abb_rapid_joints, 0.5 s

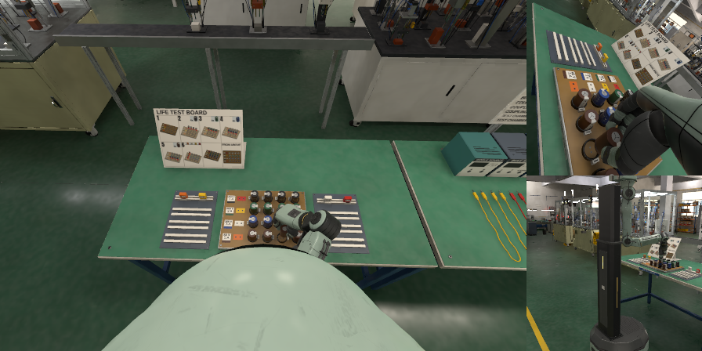R joints 32 -6 108 34 -90 -69, 447 -84 120, 0 -1 -100, 76 65 -1, 25, tips 20 34 148, 31 78 150, 8 78 149, -14 52 68. Torso joints 809. Base. Head 0 55. Camera 102 0 978, 57 0 -82, 0 -100 0
MoveAbsJ [31.7,-5.8,108.1,34.5,-89.6,-68.7], vmax, fine, tool0;
g_MoveTo 25.5;
Set_thumb [20.1,33.7,148.0];
Set_index [31.4,78.3,149.8];
Set_middle [8.5,78.2,149.2];
Set_ring [-13.5,52.1,67.6];
Set_torso [809.1];
Set_base [0.0,0.0,0.0];
Set_head [0.0,55.0];

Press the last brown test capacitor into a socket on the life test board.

MoveAbsJ [31.1,-5.8,102.4,35.0,-85.6,-72.8], vmax, fine, tool0;
g_MoveTo 10.7;
Set_thumb [23.6,61.5,138.2];
Set_index [28.4,62.2,144.9];
Set_middle [7.7,63.8,143.4];
Set_ring [-13.5,52.2,67.6];
